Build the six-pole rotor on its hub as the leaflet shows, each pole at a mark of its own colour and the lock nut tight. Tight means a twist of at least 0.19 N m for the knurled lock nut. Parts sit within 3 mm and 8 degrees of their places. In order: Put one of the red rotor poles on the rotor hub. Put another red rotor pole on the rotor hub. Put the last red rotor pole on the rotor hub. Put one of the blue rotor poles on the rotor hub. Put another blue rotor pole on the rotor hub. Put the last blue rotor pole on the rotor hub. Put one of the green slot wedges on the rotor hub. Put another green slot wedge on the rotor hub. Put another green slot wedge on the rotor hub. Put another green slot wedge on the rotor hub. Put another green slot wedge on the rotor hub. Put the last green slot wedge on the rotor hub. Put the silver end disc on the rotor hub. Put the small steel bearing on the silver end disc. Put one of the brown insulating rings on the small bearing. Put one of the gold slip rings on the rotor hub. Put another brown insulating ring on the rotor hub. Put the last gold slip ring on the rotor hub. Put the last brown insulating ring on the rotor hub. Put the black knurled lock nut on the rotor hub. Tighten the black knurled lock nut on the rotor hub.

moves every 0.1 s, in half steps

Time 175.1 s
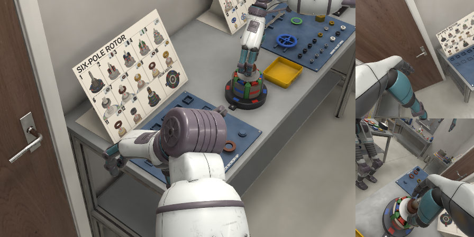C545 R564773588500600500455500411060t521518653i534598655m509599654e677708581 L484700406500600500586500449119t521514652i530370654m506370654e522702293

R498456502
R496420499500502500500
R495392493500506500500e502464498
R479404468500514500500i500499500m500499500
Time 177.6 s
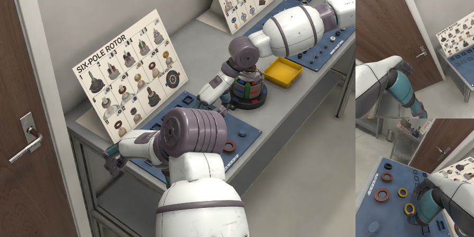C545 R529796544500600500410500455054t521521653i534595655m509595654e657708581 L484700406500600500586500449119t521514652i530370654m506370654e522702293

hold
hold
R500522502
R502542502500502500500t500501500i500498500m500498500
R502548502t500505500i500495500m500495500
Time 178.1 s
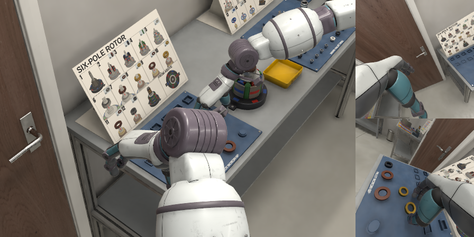C545 R529800544501600500410500456053t521521653i534595655m509595654e656710581 L484700406500600500586500449119t521514652i530370654m506370654e522702293

R500534502t500508500i500492500m500492500
R500518500t500510500i500490500m500490500
R502510498t500509500i500495500m500495500
Rt500499500i500500499m500495500
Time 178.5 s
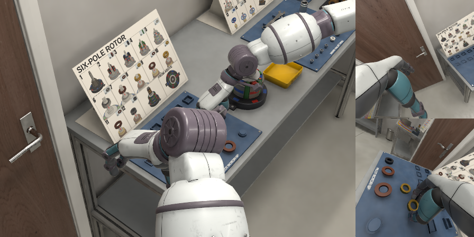C545 R529804544500600500410500456036t521529654i534586655m509586655e655712581 L484700406500600500586500449119t521514652i530370654m506370654e522702293

Rt501501499i500498499m500499499
Rt501505499i499495500m500497499
Rt501509499i499495500
Rt501510498i499495499m500497499
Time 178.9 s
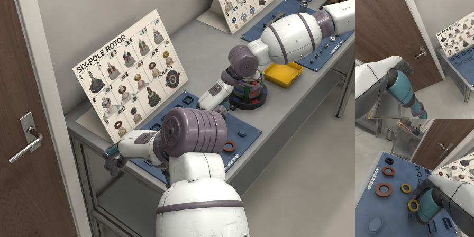C545 R529804544500600500410500456035t521529653i534585655m509585654e655712581 L484700406500600500586500449119t521514652i530370654m506370654e522702293

Rt501510498m500496499
Rt501511498i500493499m499494499
R500498502
R500492500e500490500
R500472502e504482501
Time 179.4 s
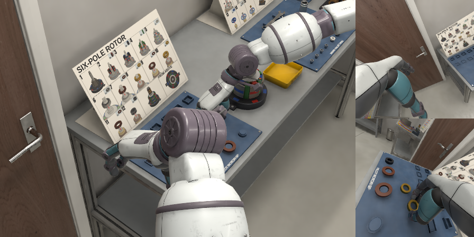C545 R530804544500600500410500456034t521529653i534584655m508584655e656711581 L484700406500600500586500449119t521514652i530370654m506370654e522702293

R498444502e510474500
R499414504e518470501 Le498502502
R502388502e524458500
R511382508e526464500
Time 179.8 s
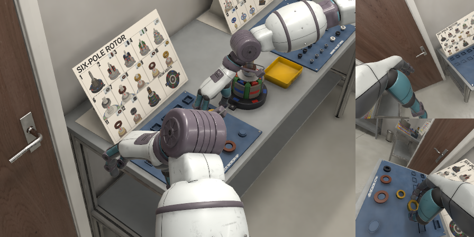C545 R530787545500600500410500456034t521529653i534584655m508584655e658706581 L484701406500600500586500449119t521514652i530370654m506370654e522703293

R510368516e535458498
R522382526e539468498 Le498504502
R530378539e547464498
R548408554e555486499
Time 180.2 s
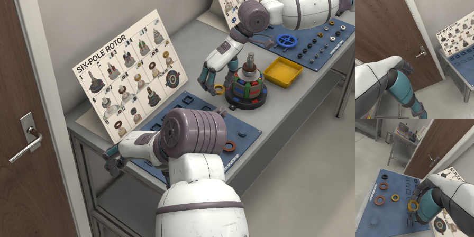C545 R535763551500600500410500456034t521529653i534584655m508584655e666698581 L484701406500600500586500449119t521514652i530370654m506370654e522703293

R555416572500500500500e566488495
R567442584
R576462593
R582476596
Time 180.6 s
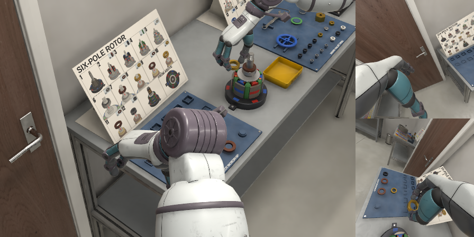C545 R548752567499600500410500456034t521529653i534584655m508584655e681698580 L484700406500600500586500449119t521514652i530370654m506370654e522703293

R581482600e567512489
R574490591
R562500579
R546516556
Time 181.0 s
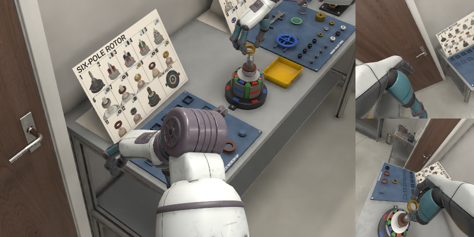C545 R562750585499600500410499456034t521529653i534584655m508584655e693701578 L484700406500600500586500449119t521514652i530370654m506370654e522703293

R527530535
R514532516
hold
hold
